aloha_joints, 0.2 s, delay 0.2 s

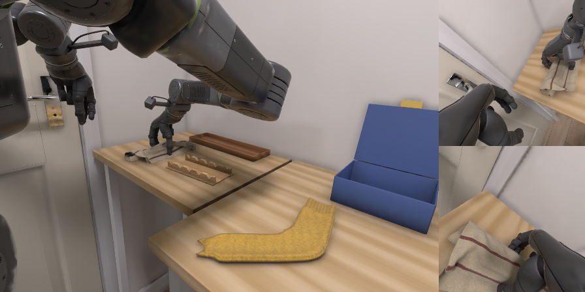R joints 52 50 -59 82 71 -50 -9, 555 -277 14, 1 0 -100, 84 55 0, 61, tips 14 8 124, 24 84 125, 6 83 125, -10 40 66, -22 39 59. L joints 80 2 -84 104 43 -104 96, 408 -98 152, 0 0 -100, -100 -4 0, 36, tips 15 -22 124, 24 -72 125, 6 -72 125, -10 -41 66, -21 -39 60. Torso joints 329. Base. Camera -242 -285 273, 93 -22 -30, -22 -97 3
[1.393, 0.029, -1.464, 1.808, 0.750, -1.822, 1.667, 0.37, 0.015, -0.022, 0.124, 0.024, -0.072, 0.125, 0.006, -0.072, 0.125, -0.010, -0.041, 0.066, -0.021, -0.039, 0.060, 0.910, 0.872, -1.027, 1.438, 1.246, -0.865, -0.157, 0.64, 0.014, 0.008, 0.124, 0.024, 0.084, 0.125, 0.006, 0.083, 0.125, -0.010, 0.040, 0.066, -0.022, 0.039, 0.059, 0.329, 0.000, 0.000, 0.000]

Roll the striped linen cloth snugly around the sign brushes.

[1.394, 0.029, -1.463, 1.806, 0.750, -1.821, 1.665, 0.38, 0.015, -0.021, 0.124, 0.024, -0.072, 0.125, 0.006, -0.073, 0.125, -0.010, -0.041, 0.066, -0.021, -0.039, 0.059, 0.895, 0.890, -1.024, 1.454, 1.249, -0.855, -0.158, 0.49, 0.015, 0.014, 0.124, 0.024, 0.076, 0.125, 0.006, 0.076, 0.125, -0.010, 0.040, 0.065, -0.021, 0.039, 0.059, 0.329, 0.000, 0.000, 0.000]
